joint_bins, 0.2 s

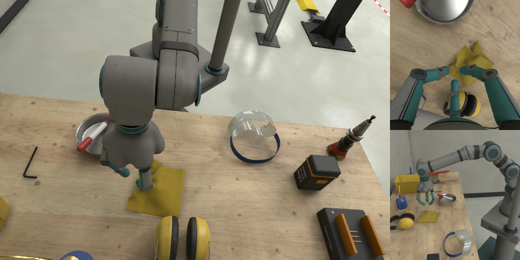R joints -47 23 13 72 0 72 -88, 497 409 95, 0 1 -100, -71 71 0, 30, tips 0 -25 178, 22 12 178, -22 12 178. Camera 666 662 654, -52 -36 -78, -70 70 15

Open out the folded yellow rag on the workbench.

128 128 128 128 128 128 128 44 128 126 129 130 129 129 125 129 129
